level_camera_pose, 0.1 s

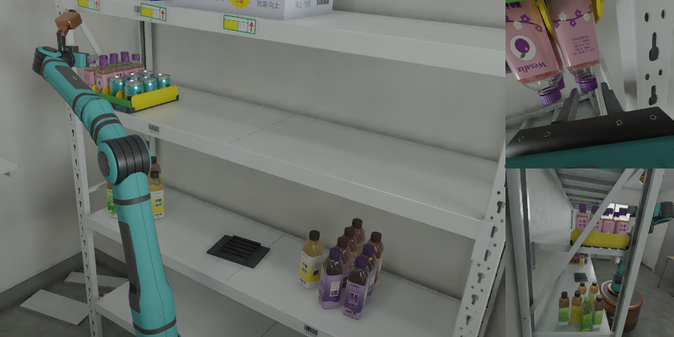R -589 375 1831, 31 9 95, -95 0 31, 41. Base. Camera 1043, 2 40 92, 100 -5 0
R353594708531509595405500531041 B500500500

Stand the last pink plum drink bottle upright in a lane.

R351588702531509595405500531041
